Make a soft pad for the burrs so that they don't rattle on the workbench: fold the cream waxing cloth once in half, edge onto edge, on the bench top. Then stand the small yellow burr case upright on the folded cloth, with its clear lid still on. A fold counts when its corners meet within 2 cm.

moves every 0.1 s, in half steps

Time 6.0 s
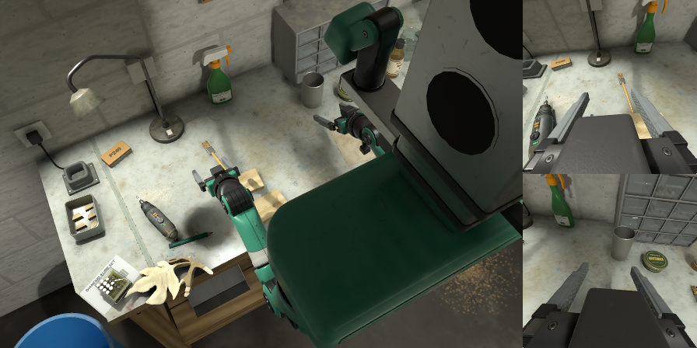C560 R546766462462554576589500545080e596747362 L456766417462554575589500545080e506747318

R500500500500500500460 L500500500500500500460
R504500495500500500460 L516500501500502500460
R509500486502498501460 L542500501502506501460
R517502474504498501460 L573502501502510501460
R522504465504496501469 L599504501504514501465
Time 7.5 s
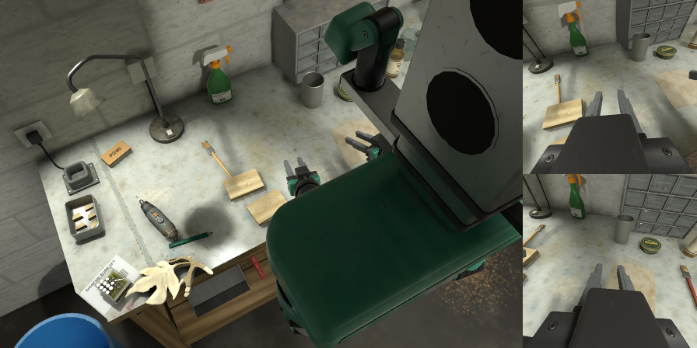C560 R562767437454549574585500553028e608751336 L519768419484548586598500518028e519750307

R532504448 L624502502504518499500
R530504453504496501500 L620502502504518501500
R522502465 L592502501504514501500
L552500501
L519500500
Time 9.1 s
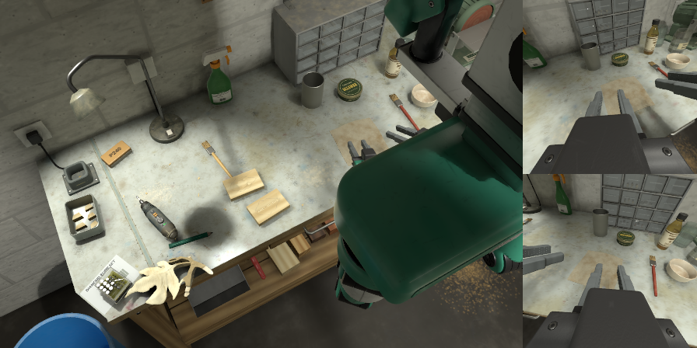C560 R593768443452547574584500554028e634749338 L565768433493545589600500508028e547750321

hold
hold
hold
hold
hold
hold
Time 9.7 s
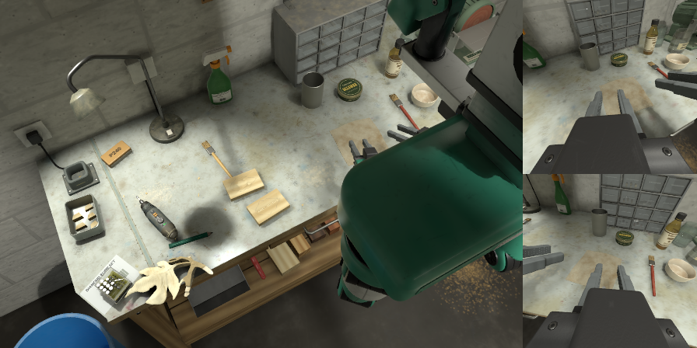C560 R593768443452547574584500554028e636749339 L564768433493545589600500508028e548750322

R497526503495500496500 L501526504492500499500
R492556506488498492500 L502556507484498499500
R489588509481496487500 L503590511473498497500
R486604510475496485500 L504606514467496497500
R487606508475496485500 L504606512467498497500
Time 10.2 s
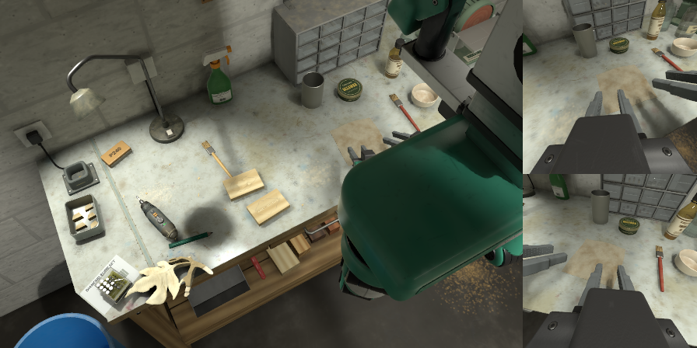C560 R591780444454556569583500556028e635750343 L565781435492556582600500509028e550749327

R489596507477498486500 L503594509472498497500
R495574503483498488500 L503574505480500497500
R497552501488498492500 L502552501486500497500
R500528500 L500528500
R500512500497500497500
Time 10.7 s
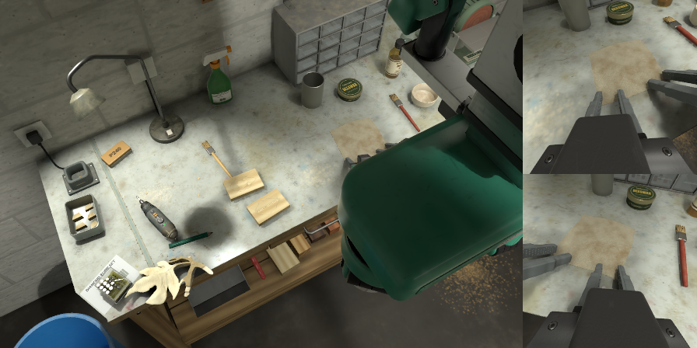C560 R589795446458567561582500557028e634751350 L566795437493568573599500510028e551746334

hold
hold
hold
R495506496498500499495 L504506499498500499495
R492508493 L508506501
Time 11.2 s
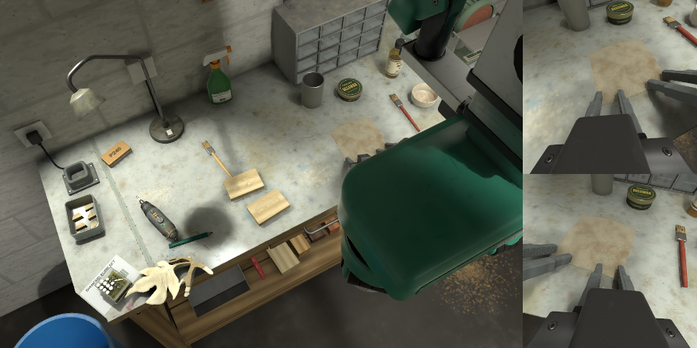C560 R589795446458567561582500557028e634751350 L566795437493568573599500510024e551746334

R488508492 L512506502
R488508492498500499495 L512506502498500499495
R490508492 L510506501
R494506494498500499495 L507506498498500499495
hold
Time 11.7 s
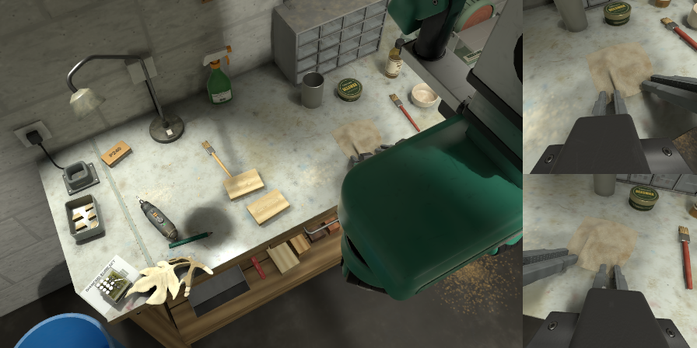C560 R587795445458567561582499557013e634751350 L568795438493568573599500510013e553746335

R499508496498500499496 L501506496497500501496
hold
R501508496496500499497 L499506496500500500497
hold
R501508496498500499497 L499506496498500499497
